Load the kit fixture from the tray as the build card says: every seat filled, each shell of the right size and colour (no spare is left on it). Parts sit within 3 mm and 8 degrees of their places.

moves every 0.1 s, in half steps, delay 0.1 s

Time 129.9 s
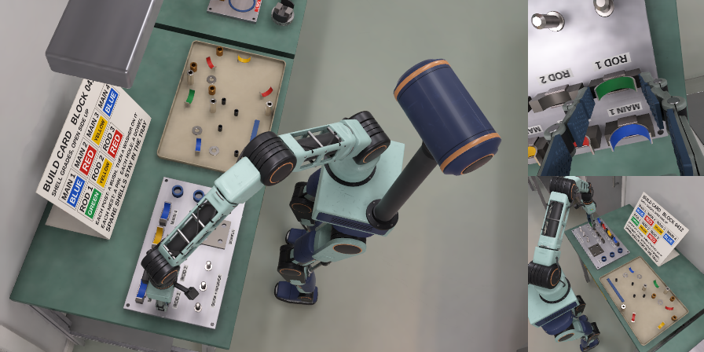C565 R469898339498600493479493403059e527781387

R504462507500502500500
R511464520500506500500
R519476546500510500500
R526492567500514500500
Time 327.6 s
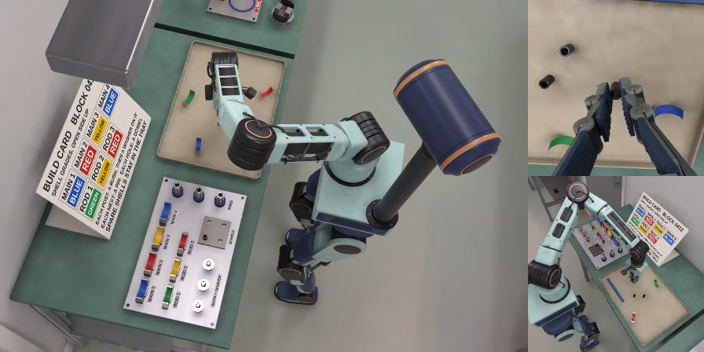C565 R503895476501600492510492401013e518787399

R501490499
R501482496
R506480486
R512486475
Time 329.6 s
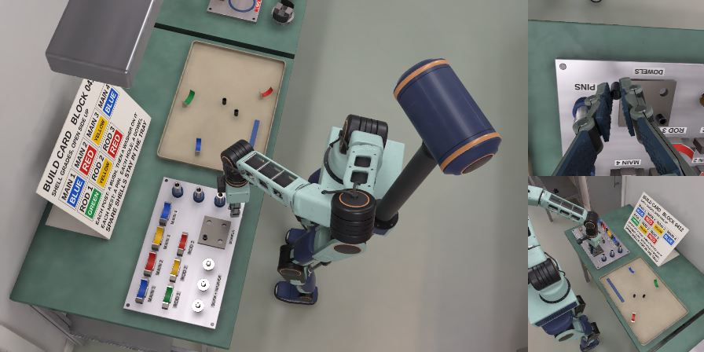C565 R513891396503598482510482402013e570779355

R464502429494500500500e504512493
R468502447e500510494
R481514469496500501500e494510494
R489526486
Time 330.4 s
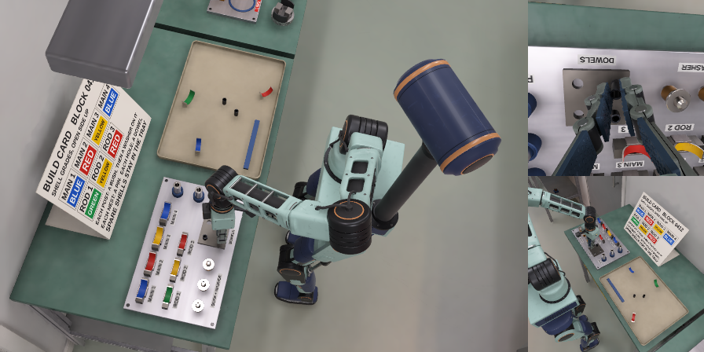C565 R505897381503598479510478403013e570785351

R500502500
hold
hold
hold
R499506499
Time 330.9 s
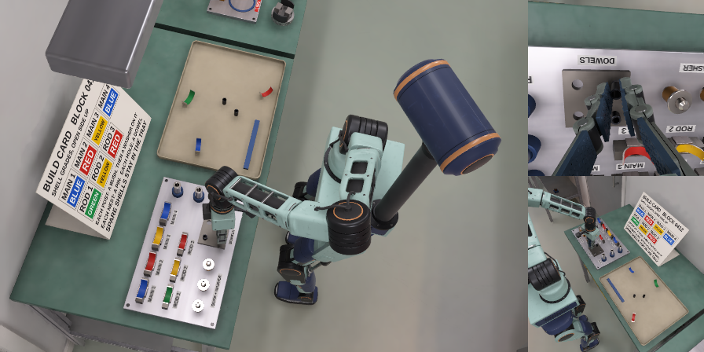C565 R505897381503598479510478403013e570785351

R499510496
R499510496503500500500
R501508499
R501506501
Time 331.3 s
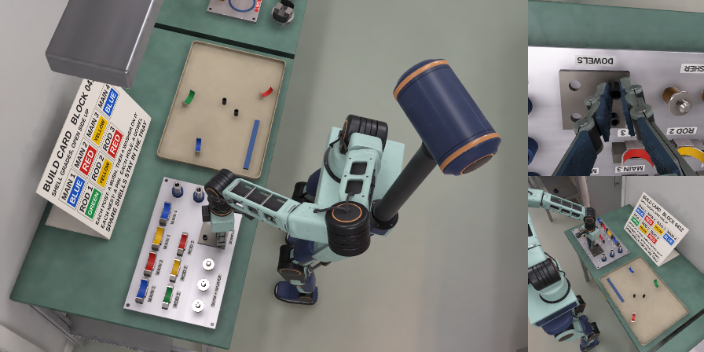C565 R505899380503598480510479403013e569787351

hold
R499500501503500500500
R499500499507500502500
R500504497513500502500
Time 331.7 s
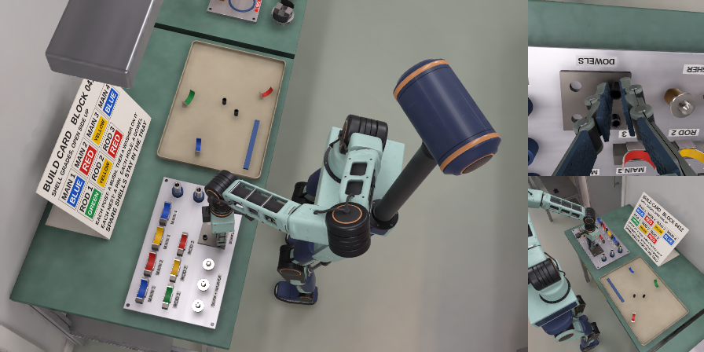C565 R505900381503598481510481402013e570787350

R500504494516500502500
R500504494514500503500
R501504496508500503500
R501502496
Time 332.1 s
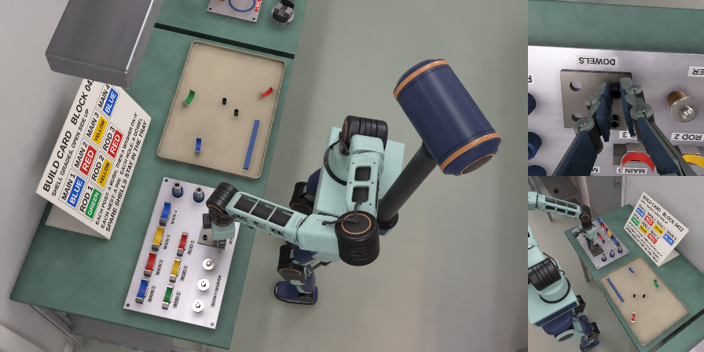C565 R505901380501600492510491401013e575791347

hold
hold
R500504497
R499506499
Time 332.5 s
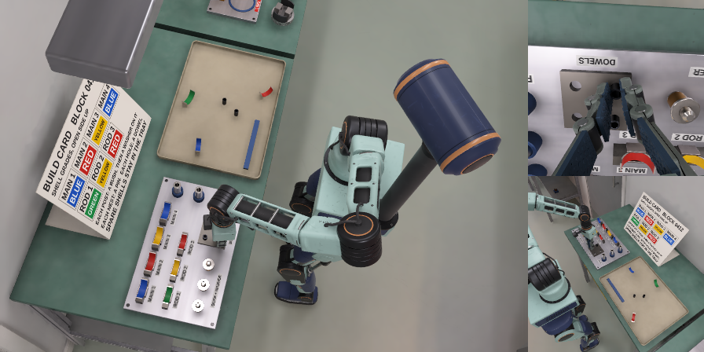C565 R505901380501600492510492401013e577791346

R499508499
R501506499
R501504499500500500500
hold
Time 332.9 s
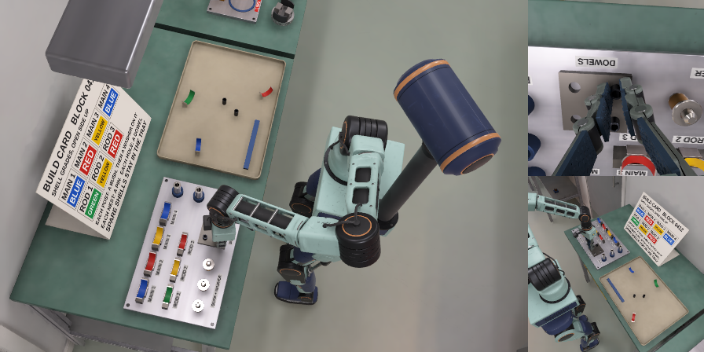C565 R505902380501600492510492401013e576792346

hold
R501502499499500499514
R501502499499500499513
hold
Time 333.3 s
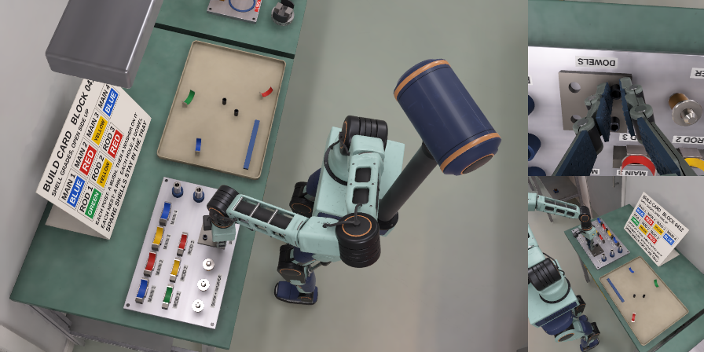C565 R505902380501600492510492401015e576792346

hold
R499500501
hold
hold
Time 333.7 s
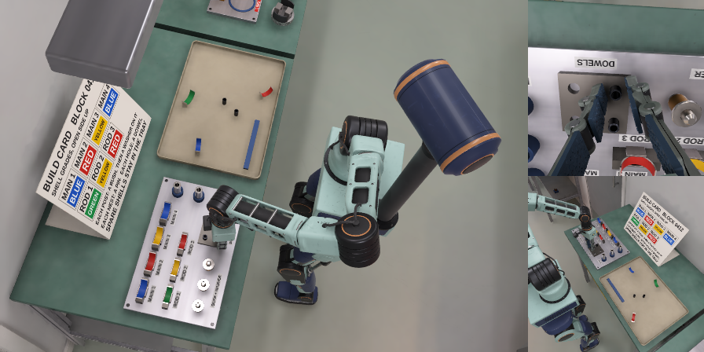C565 R505902380501600492510492401026e576792346

hold
R500488500
R501474501e511492500
R507466510
R511468523
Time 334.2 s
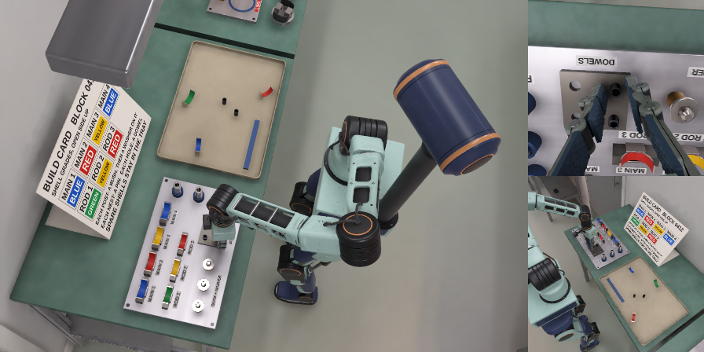C565 R505899380501600492510492401026e577791346

R522478543
R533490560
R543496576
R547500588e486482514
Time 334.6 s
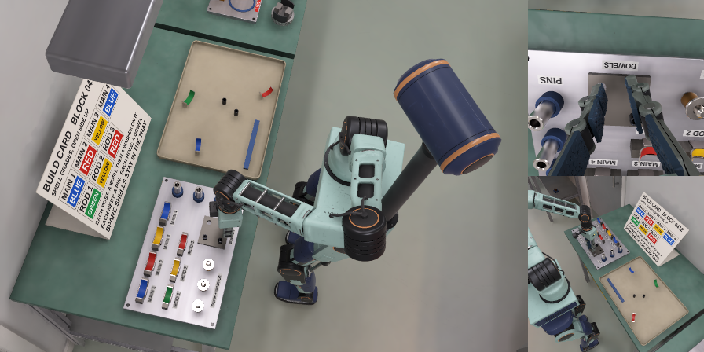C565 R510895388501600491510491401026e578786349

R545500598e470486515
R539500604e453484520
R532498605e437484527
R528498607e426488536
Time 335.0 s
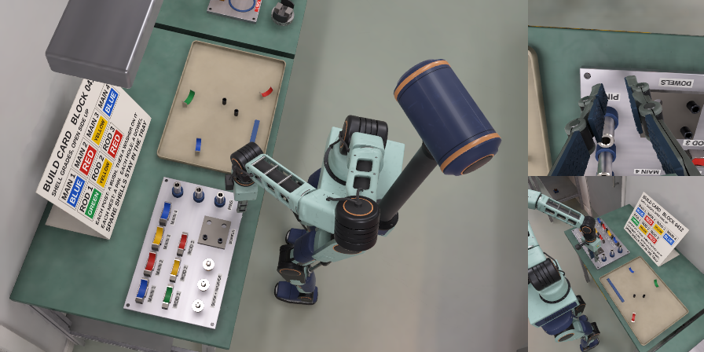C565 R520894409501600491510491401026e571781353

R518500605e416492543
R512502608e407496551
R507502610e400500563
R504504610e401504573
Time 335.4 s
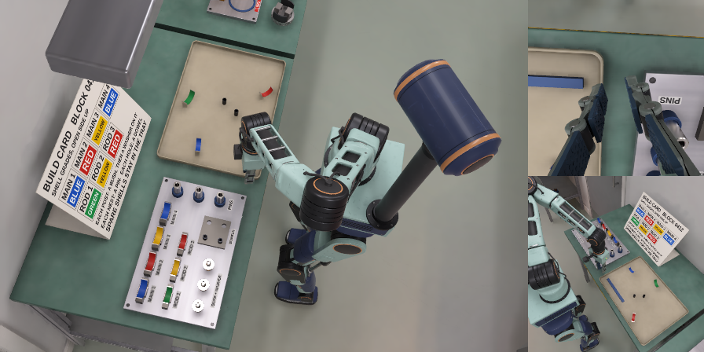C565 R524894432501600491510491401026e552779363

R498504613e404508582
R491502609e415512585
R484502604e425516586
R478504607e429520591
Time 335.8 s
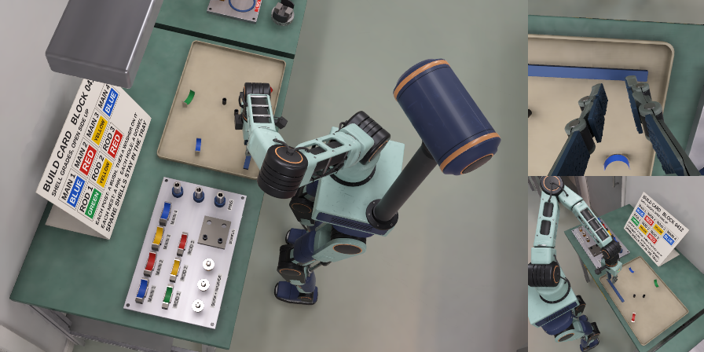C565 R524895455501600491510491401026e532780381

R473500607e441522588
R469496600e452520583
R472494586501500501500e465518570
R476496573
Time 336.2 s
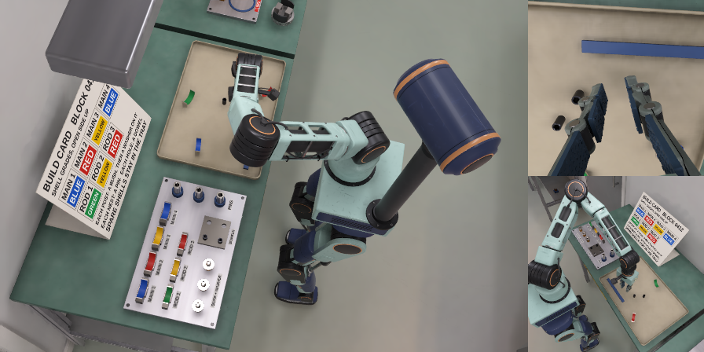C565 R519895478502600491510491401026e518784401

R484502549
R491508528
R496516513
R498520507
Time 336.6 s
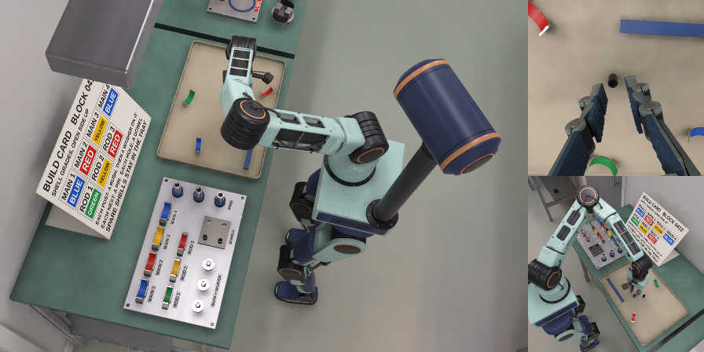C565 R515895490502600491510491401026e514787412

R501514501
hold
hold
hold
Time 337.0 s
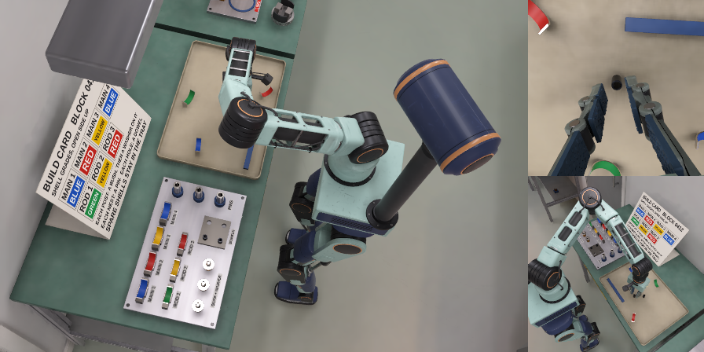C565 R515898491501600491510491401026e513789413

R500512500500500500504
R500524500
R500526500
R499522499500500500497
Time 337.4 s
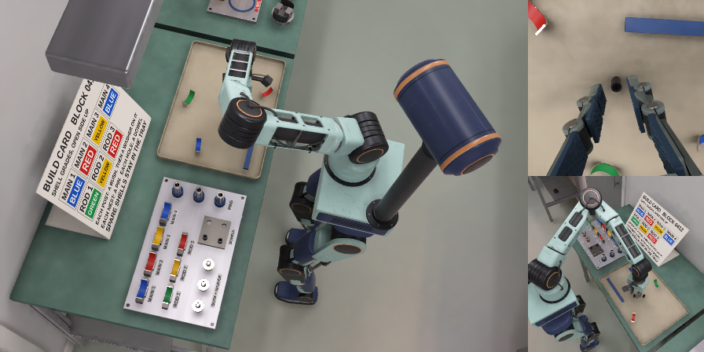C565 R515901491501600491510491401030e512790414

R499514499
R499508499
R500504500
R500502500
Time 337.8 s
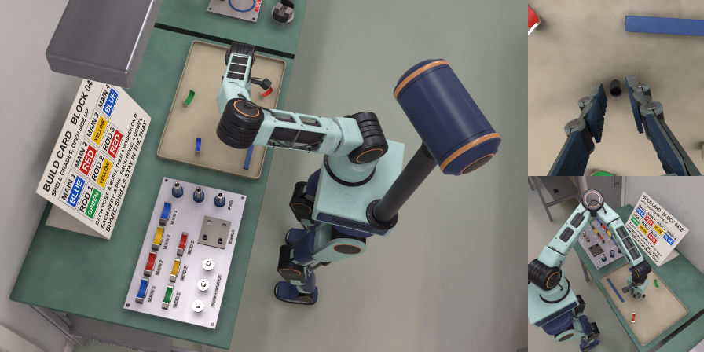C565 R515904490501600491510491401027e511792414

hold
hold
R500500500500500500473
hold
hold
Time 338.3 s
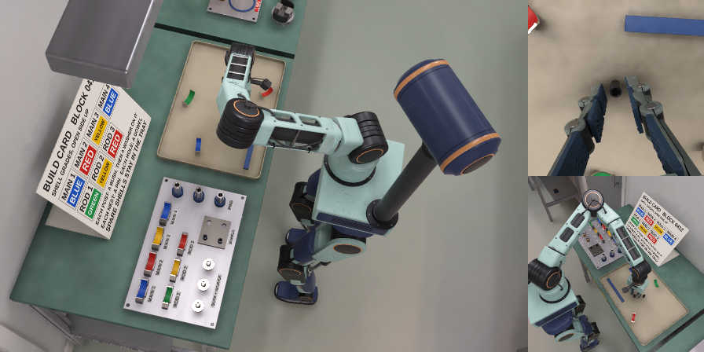C565 R515904491501600491510491401026e511792414

hold
hold
hold
R500494500
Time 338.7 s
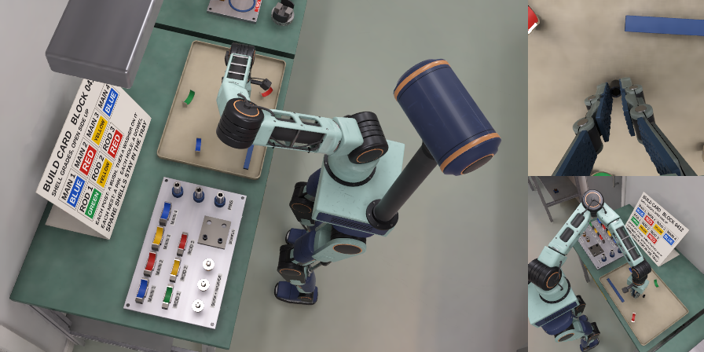C565 R515904491501600491510491401013e511792414

R500484500
R500472500
R501462499e510482487
R501460499e510482487
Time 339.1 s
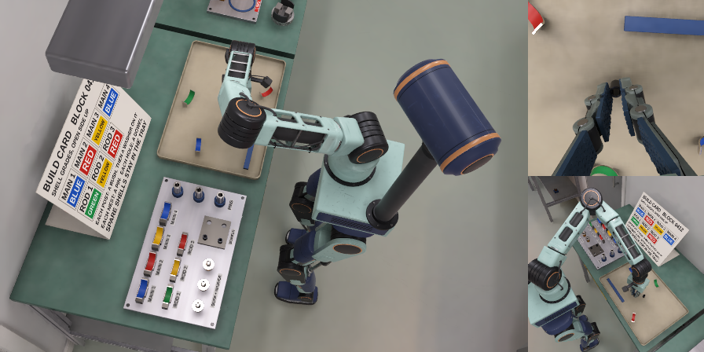C565 R515900491501600492510492401013e512790414

R501468499e509486492
R501480501
R500492503
hold
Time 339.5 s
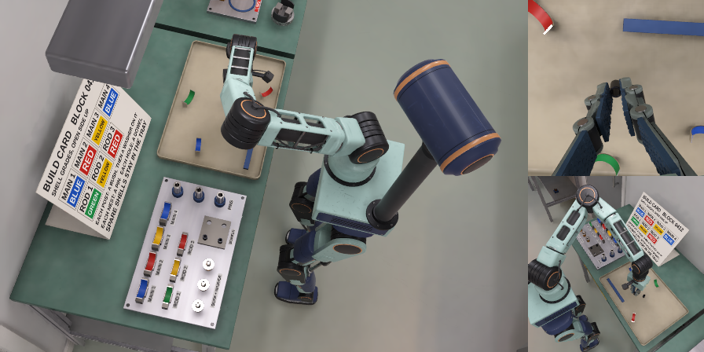C565 R515894490501600492510491401013e514787412

hold
hold
R500486500
R499472499
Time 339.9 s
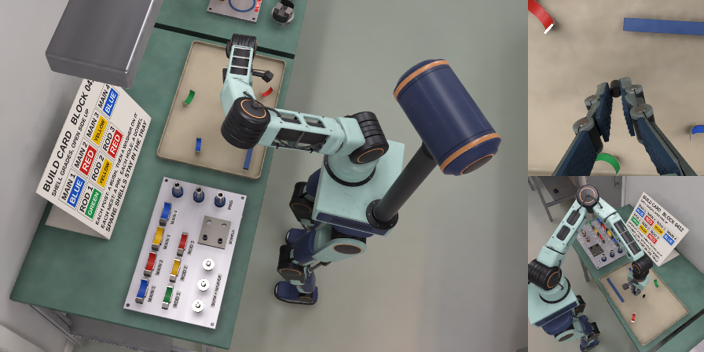C565 R515894491501600491510491401013e514787412

R496458490
R490452481
R482462462
R473478440497500500500
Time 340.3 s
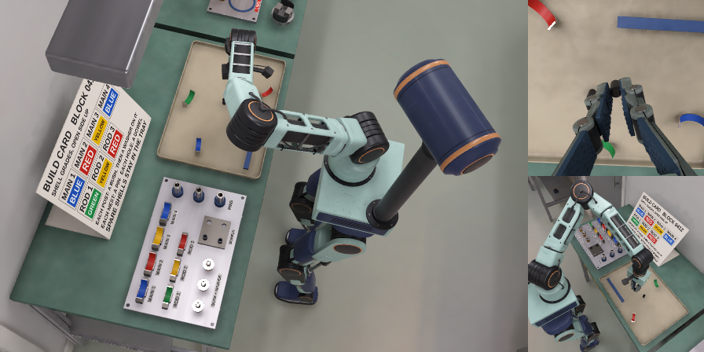C565 R513885488501600492510492401013e517782408

R464490420496500499500e524500435
R459496406494500500500e528504428
R461500399494500500500
R465504398494500500500
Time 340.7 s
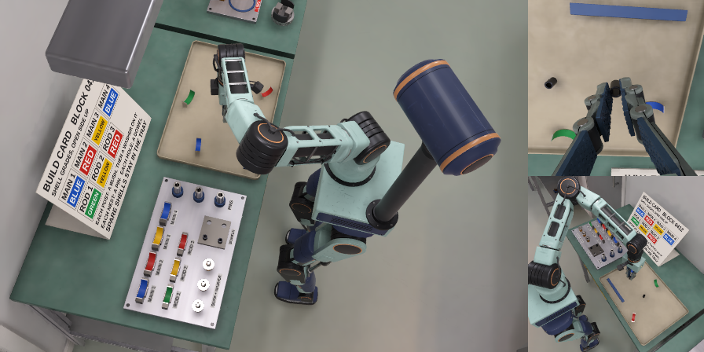C565 R505883470501599489510489401013e523782394

R468502395494500500500
R471500392494500500500
R475498391494500500500e548502440
R481500391494500500500e549504441
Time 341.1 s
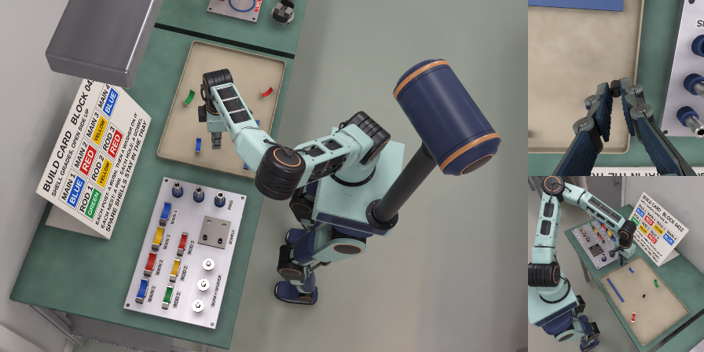C565 R499883446502599486510486401013e533781379

R488502387493500498500e555502444
R492502385e559500449
R493498390494500500500e557500456
R493496392494500500500e554500461
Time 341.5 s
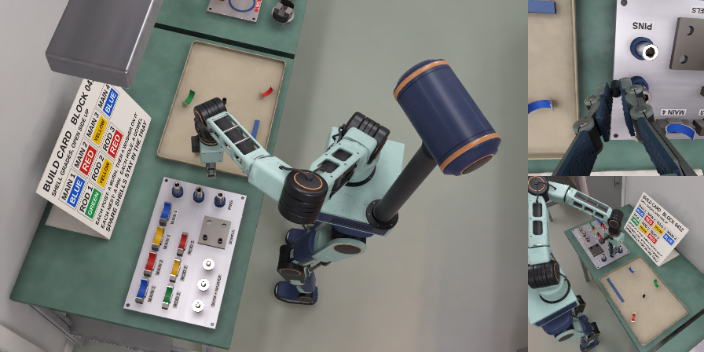C565 R496883422503599483510483402013e545782366

R497498394494498500500e554500467
R502502401494498500500e550502471
R503516422494500500500
R504530449
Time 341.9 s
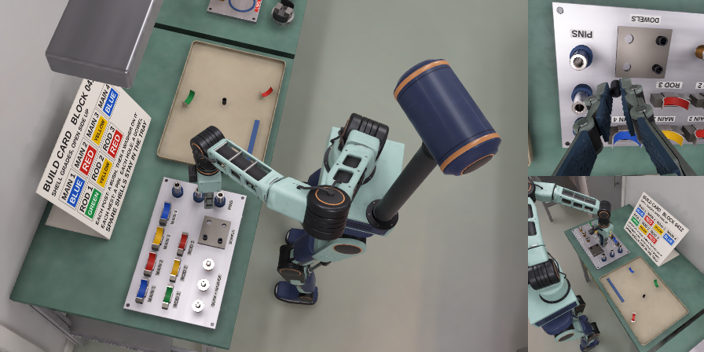C565 R495883399503598480511480403013e557783358

R502548473
R503556492
R501548501
R501534501
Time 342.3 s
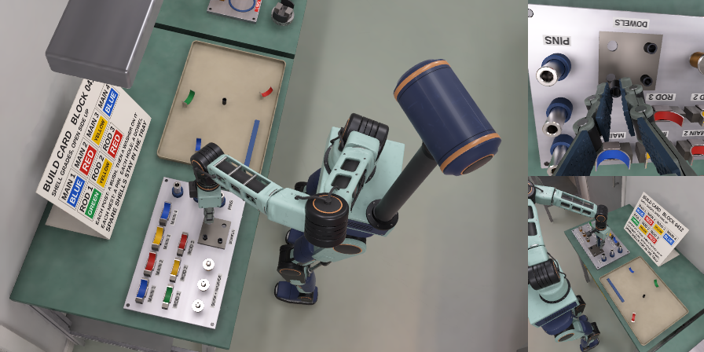C565 R496893394503598479510479403013e558787355

R501520501
R501510501
hold
hold
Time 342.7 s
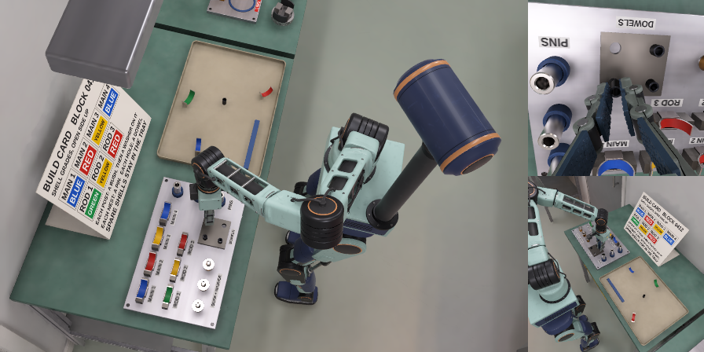C565 R496897395503598479510479403013e556789355

hold
R500504500e499510496
R499510501
R499512501
R500508500
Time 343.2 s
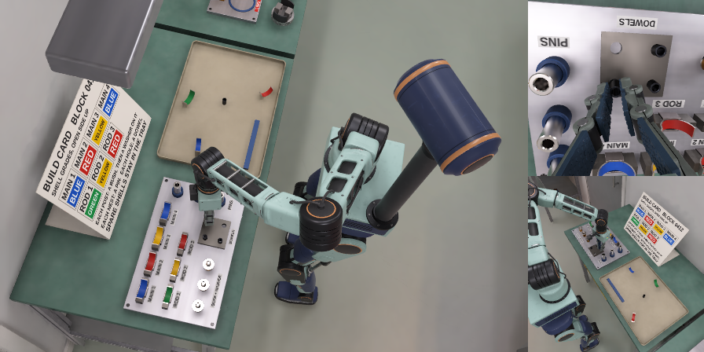C565 R496899395503598479510479403013e555791354

R501504501
R500504503
R499504501506500500500
R497502500508500500500
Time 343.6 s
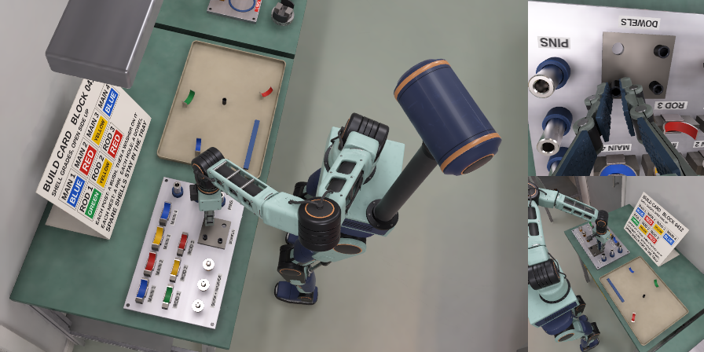C565 R496900395503598479510479403013e555791354

R499500499513500502500
R499502499517500503500
R500502497514500503500
R500502497508500503500
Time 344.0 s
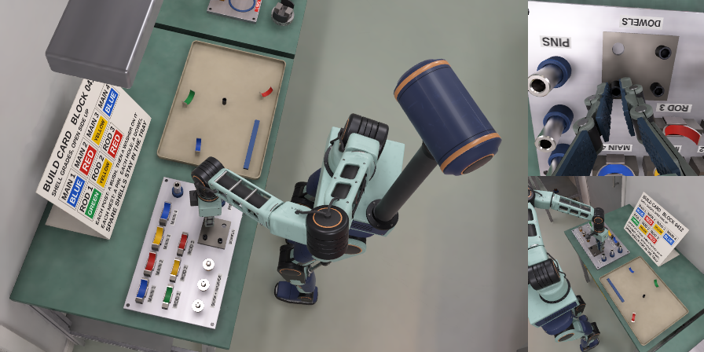C565 R496900394502599489511489401013e560794351

R499502499
hold
hold
R497504500
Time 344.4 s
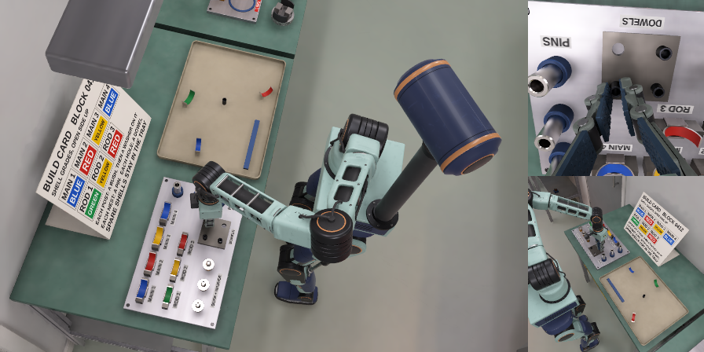C565 R496900394502600491510491401013e562795349

R497506500
R497506500
R499506499
hold
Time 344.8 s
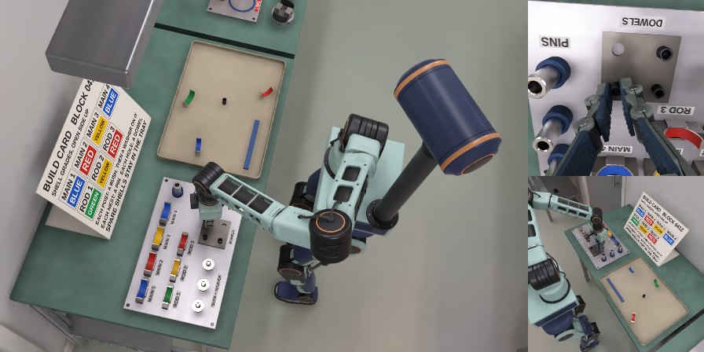C565 R496901394502600491510491401013e561795349

hold
R499502501500500500515
R499502501500500500513
hold
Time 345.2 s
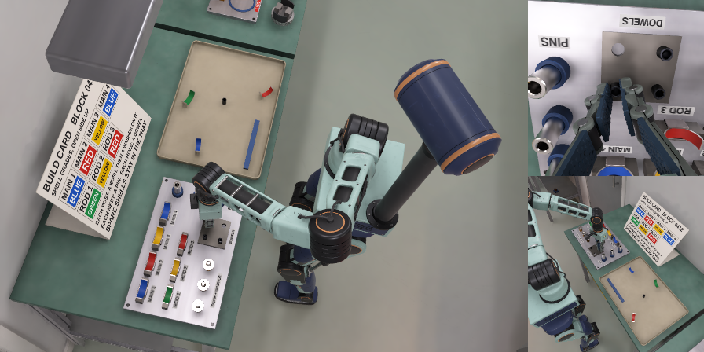C565 R496902394501600492510491401016e561796349

R501502499
hold
hold
hold
R501484499
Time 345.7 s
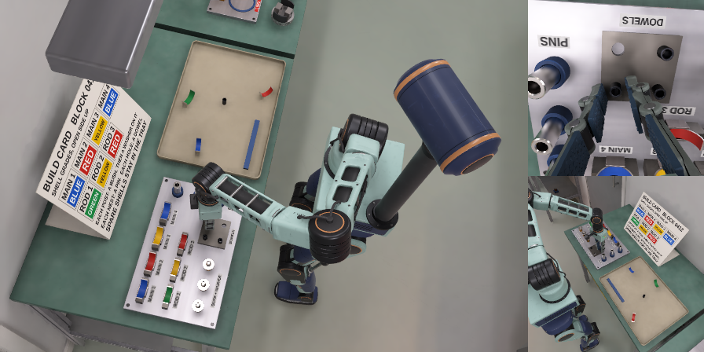C565 R496902394501600492510491401026e561796349

R501468499
R501448504e517476503
R501434513e515472507
R502432531
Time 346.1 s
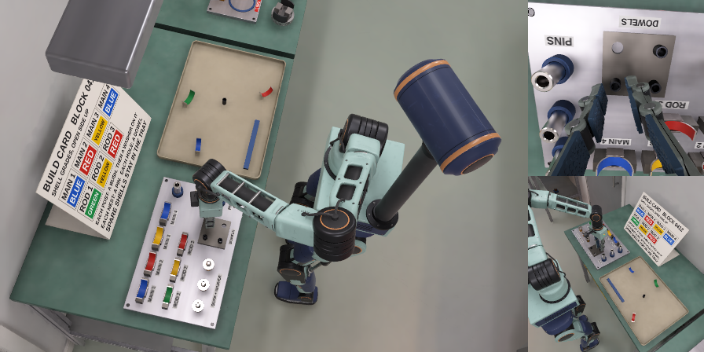C565 R496895394501600492511491401026e564792350

R505444554501500499500
R506466581
R507486599
R510496608
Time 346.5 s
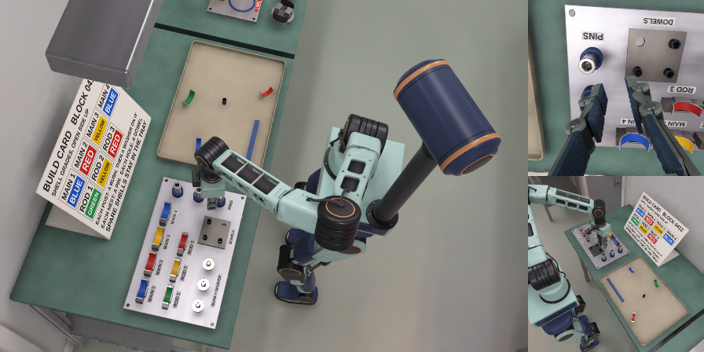C565 R497883405501600492511492401026e562785354

R512500608500500500500e439490540
R511500612e431494547
R505500615e427494557
R504502613e428496561
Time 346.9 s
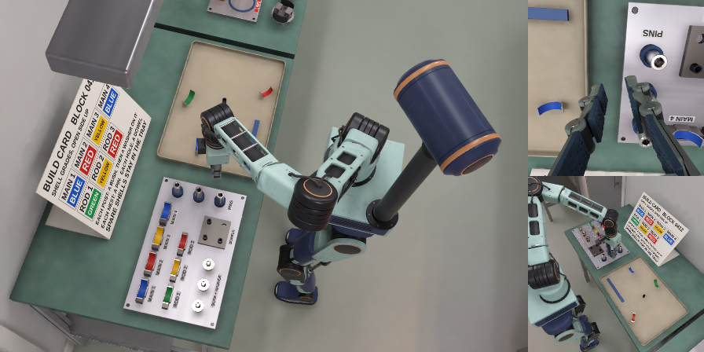C565 R500883429501600491510491401026e548782364

R507502613e431498567
R507502610e434500572
R507504608e439502575
R507504608e444504580
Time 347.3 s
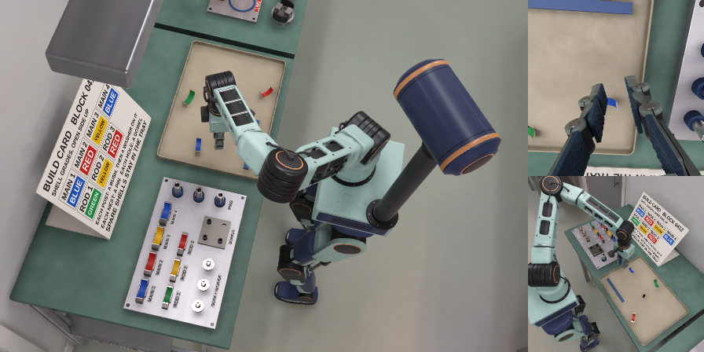C565 R501883454502600491511491401026e532781380

R505502609e449506583
R507500608501500501500e453508587
R510498608e460508588
R510498605e466510586
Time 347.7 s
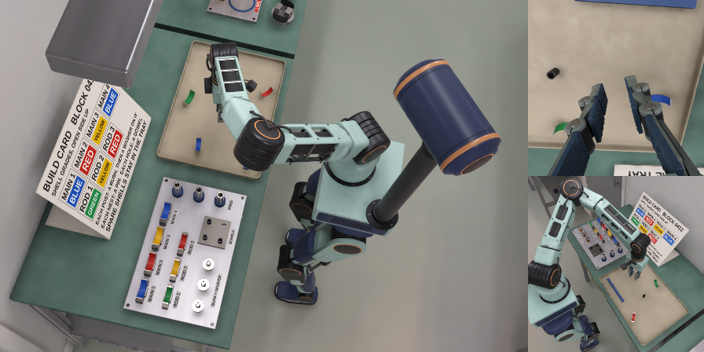C565 R503884477502600491511491401026e520783399

R507502593
R503516572
R502530548
R500546525
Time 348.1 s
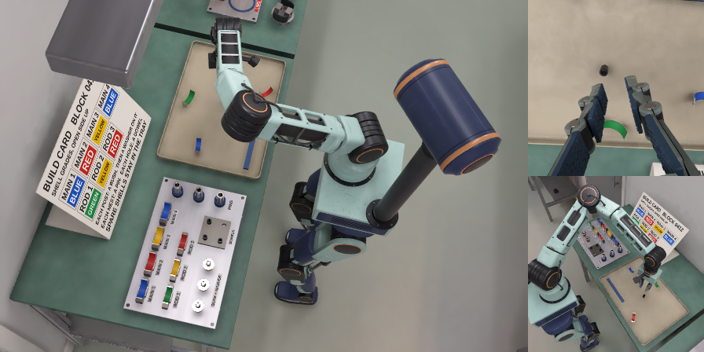C565 R504885497501600491511491401026e514785417

R498558510
R500552503
R500538500
R501520499
